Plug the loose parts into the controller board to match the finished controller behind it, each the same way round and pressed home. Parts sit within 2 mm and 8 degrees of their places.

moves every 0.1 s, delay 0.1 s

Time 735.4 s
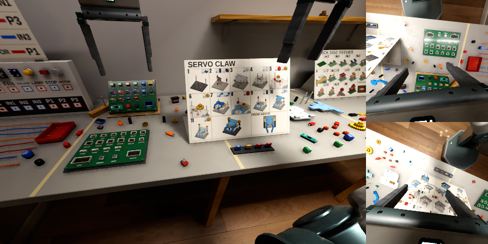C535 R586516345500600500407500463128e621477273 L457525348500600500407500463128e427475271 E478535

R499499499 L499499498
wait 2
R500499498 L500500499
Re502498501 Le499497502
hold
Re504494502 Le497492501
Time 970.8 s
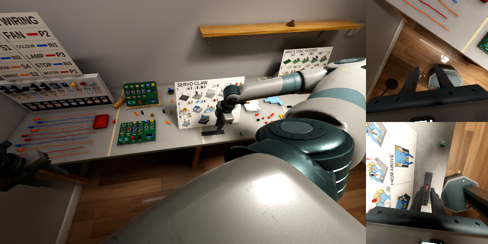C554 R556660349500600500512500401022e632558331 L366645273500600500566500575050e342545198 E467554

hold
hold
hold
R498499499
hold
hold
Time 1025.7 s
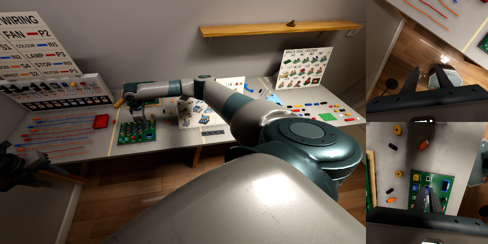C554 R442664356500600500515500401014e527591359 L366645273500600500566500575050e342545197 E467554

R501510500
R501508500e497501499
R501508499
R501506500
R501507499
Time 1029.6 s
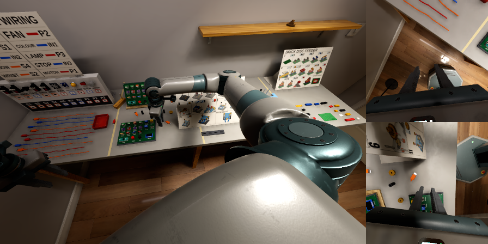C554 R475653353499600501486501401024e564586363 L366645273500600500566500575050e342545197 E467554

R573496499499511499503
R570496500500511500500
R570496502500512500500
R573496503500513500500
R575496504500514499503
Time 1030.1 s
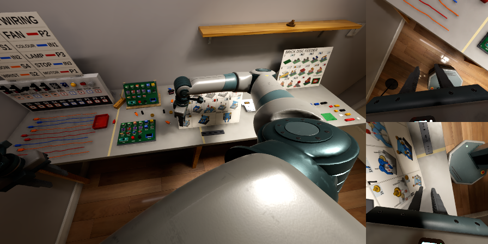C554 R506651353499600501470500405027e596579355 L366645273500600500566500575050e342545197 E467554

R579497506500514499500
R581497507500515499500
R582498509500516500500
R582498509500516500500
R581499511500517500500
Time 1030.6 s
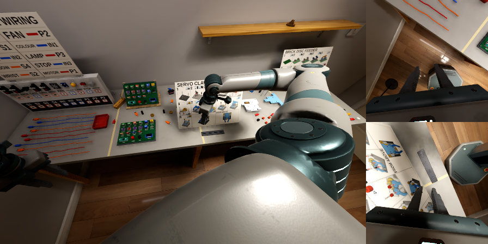C554 R540650356499600501449501414030e625563338 L366645273500600500566500575050e342545198 E467554

R581499512500517499504
R581500513500518499500
R581501513500518499500
R582502514500518499500e523464463
R581502514500519499500e518471467
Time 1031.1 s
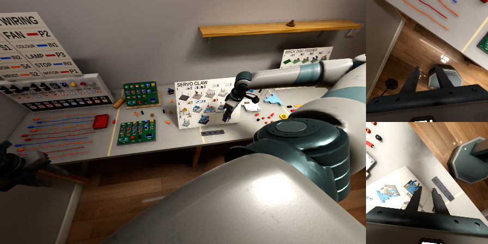C554 R575651362500600501428501430034e641544319 L366645273500600500566500575050e341545198 E467554

R581503515500520500500e514477471
R580504515500520500500e510482477
R580505516500521500500e507486482
R579507516500522500500e505491487
R576511515501523500500
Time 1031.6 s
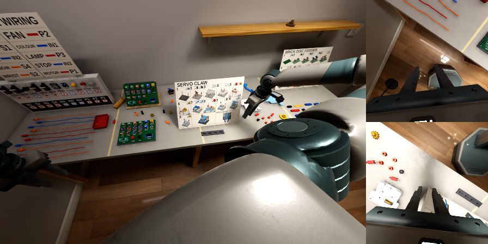C554 R610653369500600500411500455034e645536309 L365645273500600500566500575050e341545198 E467554

R568516513501524499500
R550518509501521499500
R530518506500517499500
R513512502
R504506500
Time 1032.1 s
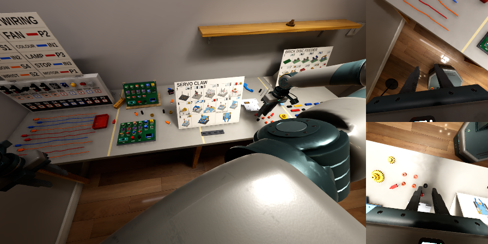C554 R633660374499600500401499484034e644538310 L365645273499600500566500575050e341545198 E467554

hold
hold
hold
hold
R500499499500501500500
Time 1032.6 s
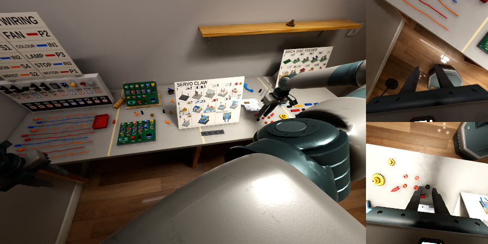C554 R634661374500600500401500485034e645538311 L365645273499600500566500575050e341545198 E467554

hold
hold
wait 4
R499505498
R498512498
R498521498
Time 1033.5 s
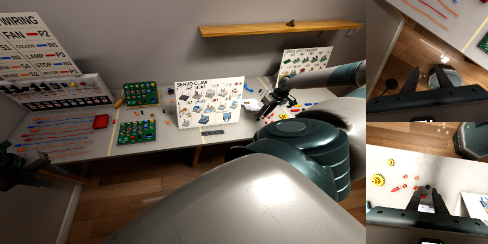C554 R633663374500600500401500486034e644539311 L365645273500600500566500575050e341545198 E467554

R498525499
R499522499
R500515499
hold
hold
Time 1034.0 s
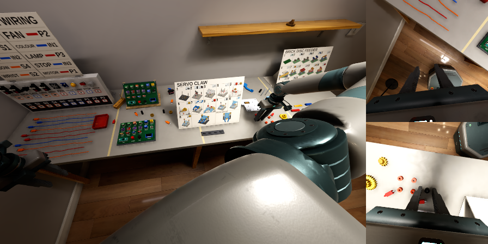C554 R633671374500600499401500486034e643543315 L365645273500600500566500575050e341545198 E467554

hold
R499499499501500500466
hold
hold
hold
hold
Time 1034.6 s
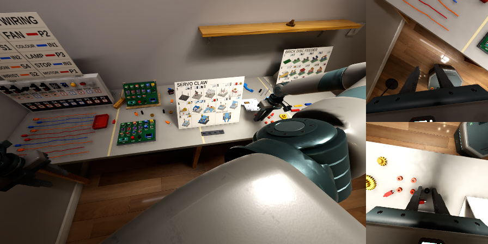C554 R633672374500600500401500486034e643543315 L365645273500600500566500575050e341545198 E467554

hold
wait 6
R499498498
R498498498
hold
hold
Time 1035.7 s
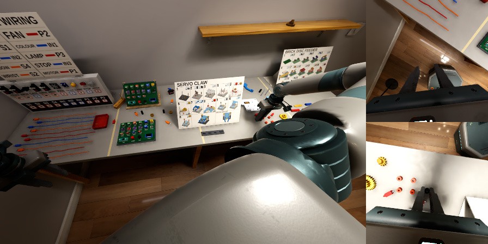C554 R633671374500600500401500486016e643543315 L365645273499600500566500575050e341545198 E467554

hold
R500492499
R500483498500499500500
R498470498500497500500
R492460498500494500500
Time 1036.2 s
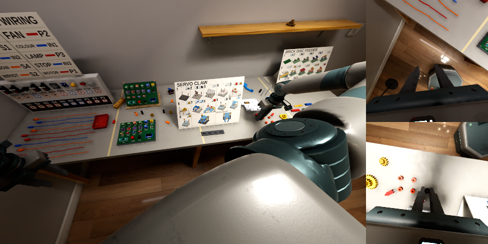C554 R632667374500600500401500485016e644540313 L365645273499600500566500575050e341545198 E467554

R476454497500489500500
R457454495499485500500e505489487
R440458493499483500500
R431462493500483500500
R426468492500483501500
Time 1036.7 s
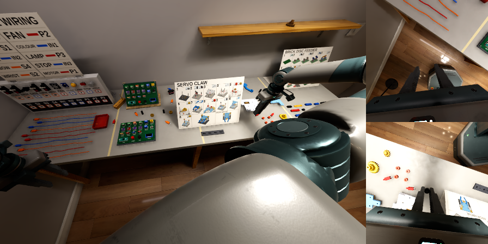C554 R614649372501600500406501465016e646535308 L365645273500600500566500575050e341545198 E467554

R423472492500483501500
R422476492499484501500
R421479492499485500500
R420483492499485500500
R419486492500484501500
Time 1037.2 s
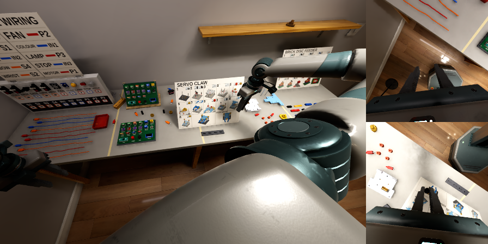C554 R581639369501600500417501444016e641542317 L365645273499600500566500575050e341545198 E467554

R420490491500484501500
R419493491500484501500
R419496491500484500500
R419498492500484500500e447545553
R419499492500484500500e440541552
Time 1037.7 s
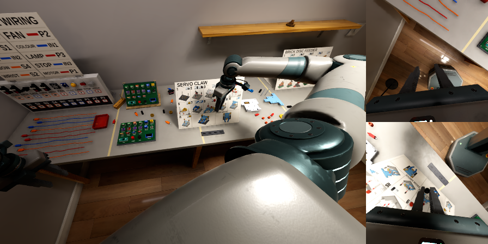C554 R546636366500600500433500426016e626560338 L366645273499600500566500575050e341545198 E467554

R419500492500484500500
R419501491500484500500
R419503491500485501500
R422506492500485501500
R426508492501486501500
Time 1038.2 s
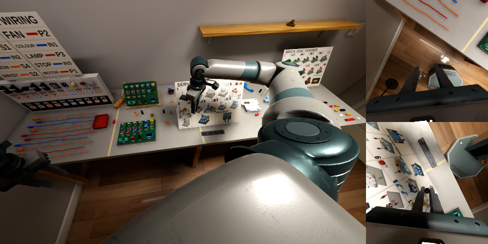C554 R511637363500600500452500412016e596575356 L366645273500600500566500575050e342545198 E467554

R431510492501486501500
R434512493501487501500
R434514494500487501500
R432517493500486500500
R429522493501485500500e428514505
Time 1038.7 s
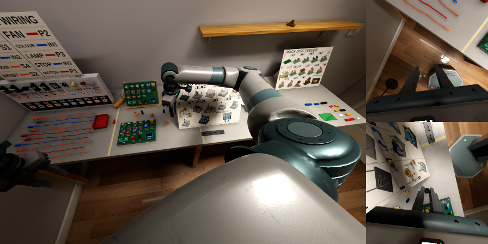C554 R482643360500600499471499404016e566584363 L366645273500600500566500575050e342545198 E467554

R428525492501484501500
R431529493501483501500
R438531494501482501500
R455530496501484501500
R473524497501488502500
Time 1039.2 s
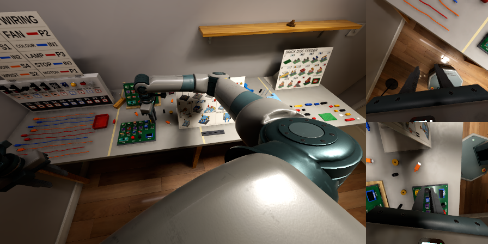C554 R453655357501600500496500400016e538590362 L366645273500600500566500575050e342545197 E467554

R489515499500493502500
hold
R501501500
hold
hold
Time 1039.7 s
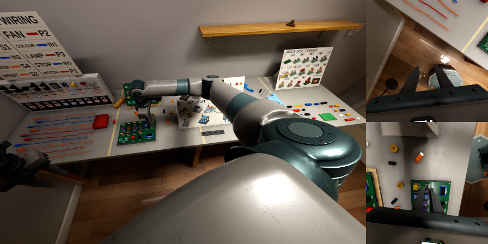C554 R450659357499600500502500400016e536592361 L366645273500600500566500575050e342545197 E467554

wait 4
R502499500
hold
R503500500
R502500500
hold
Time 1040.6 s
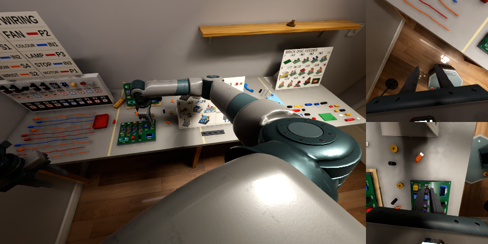C554 R451659357500600500502500400016e536592361 L366645273500600500566500575050e342545197 E467554

R501499500
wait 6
R501505500
R501511500500499499500
R501516499
R501516499
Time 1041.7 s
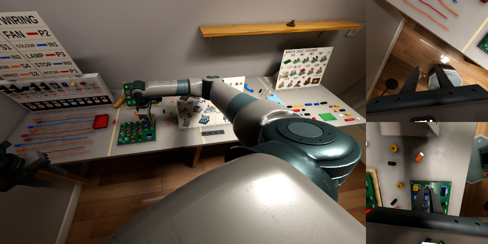C554 R450662358500600500502500400016e535593360 L366645273500600500566500575050e342545197 E467554

R501513499
R501510500501500501500
R501506500
R501505500
hold
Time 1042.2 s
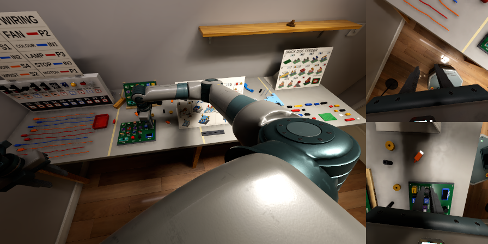C554 R450667357500600500503500400016e536595359 L366645273500600500566500575050e342545197 E467554

hold
hold
R501503500
R501503501
hold
R500503500
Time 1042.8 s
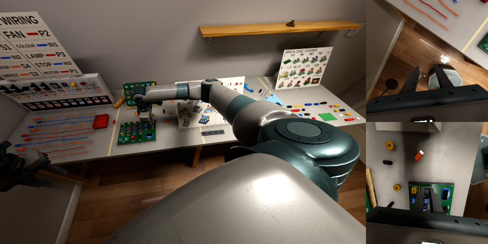C554 R450667358500600500503500400016e535595360 L366645273500600500566500575050e342545198 E467554

R500503499
hold
R501503498
R502503498
R502503499
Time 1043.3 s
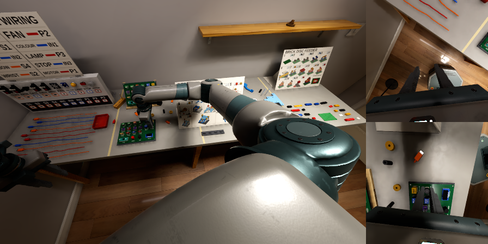C554 R450667358500600501503501400016e535595359 L366645273500600500566500575050e342545198 E467554

hold
R502503500
hold
hold
R501503500
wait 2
R501503499500497500500
R501503499500494500500
R501503499500492500500
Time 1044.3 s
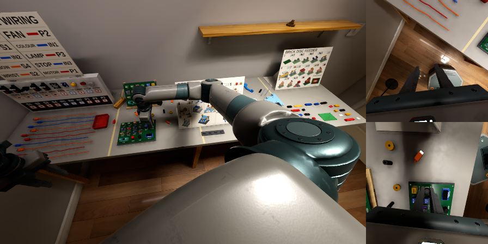C554 R450667358500600500504500400016e535595360 L366645273500600500566500575050e342545198 E467554

R501503499500491500500
hold
hold
hold
hold
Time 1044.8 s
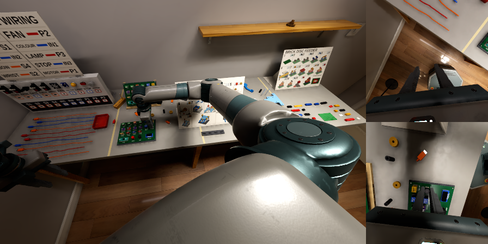C554 R450667358500600501512501401016e535595360 L366645273500600500566500575050e342545198 E467554

R502502500499503500500
R502502500499507500500
R502502500500511500500
R501502500500512500500
R502502499500512500500
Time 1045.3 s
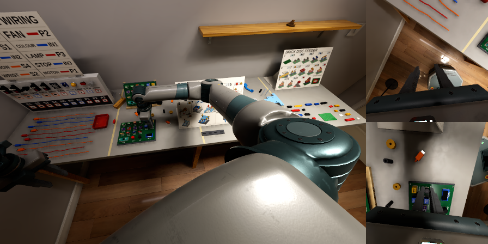C554 R450667358500600500502500400016e535596359 L366645273500600500566500575050e342545198 E467554

R501500499500511500500
hold
R501499500500504500500
hold
hold
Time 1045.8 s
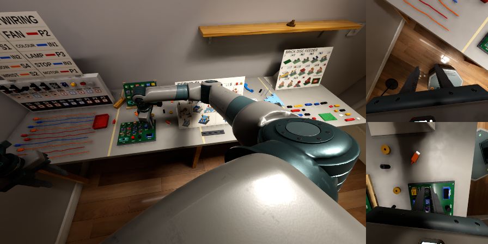C554 R450668357500600500493500400016e535596359 L366645273500600500566500575050e342545197 E467554

R501502500
R501504500
R501507500
R501509500
R502511500
R502512500
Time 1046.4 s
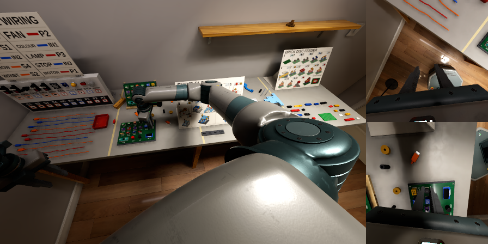C554 R450668358500600500492500400016e535597359 L366645273500600500566500575050e342545198 E467554

R502512500
hold
hold
hold
R502503499e500498501
R502498499
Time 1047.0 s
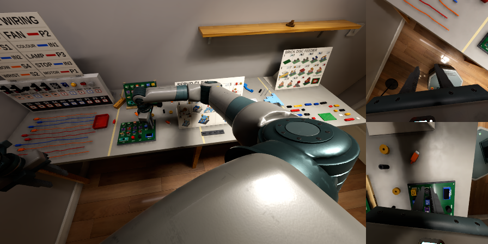C554 R450669358500600500492500400016e535597359 L366645273500600500566500575050e342545198 E467554

R502497499
hold
hold
R502498500500500500510
R502498500500500500507
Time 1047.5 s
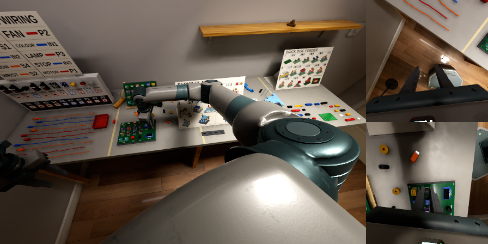C554 R450668357500600500492500400016e536596359 L366645273500600500566500575050e342545197 E467554

R502499500
hold
hold
hold
R501499499
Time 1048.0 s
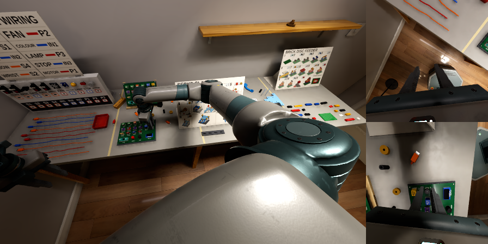C554 R450668357500600500492500400023e536596359 L366645273500600500566500575050e342545197 E467554

hold
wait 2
R501492500
R500483500
R497467499
R490457498500500500518
